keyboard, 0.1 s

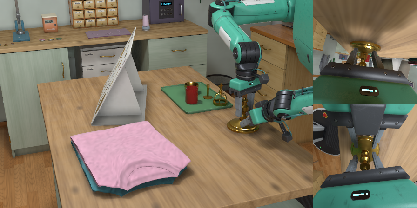R 293 584 1343, 1 100 -1, -79 0 -61, 45. L 307 613 1312, -34 61 72, -91 0 -42, 45. Camera 646, -1 38 92, 100 2 0

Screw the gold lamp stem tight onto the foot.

L> x1
